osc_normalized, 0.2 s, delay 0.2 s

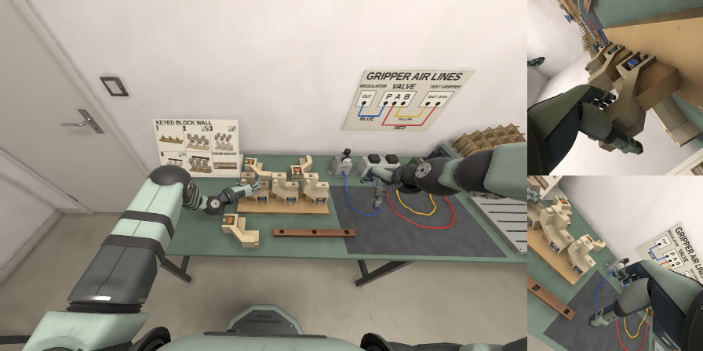R 447 -301 313, 0 0 -100, 100 -1 0, 77, tips 12 -7 104, 18 81 107, 3 85 105, -10 85 102. L 625 80 124, 95 -8 -30, 8 100 -4, 81, tips 13 10 103, 17 -86 105, 3 -86 105, -11 -86 102. Base. Camera 134 1 727, 66 2 -75, 2 -100 0

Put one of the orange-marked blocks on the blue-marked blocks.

[0.000, 0.000, 0.000, 0.000, 0.000, 0.000, -0.92, 0.000, 0.000, 0.000, 0.000, 0.000, 0.000, 0.000, 0.000, 0.000, 0.000, 0.000, 0.000, -0.073, 0.012, 0.027, 0.000, 0.000, 0.000, -0.99, 0.002, -0.011, 0.005, 0.000, 0.000, 0.000, 0.000, 0.000, 0.000, 0.000, 0.000, 0.000, 0.000, 0.000, 0.000]
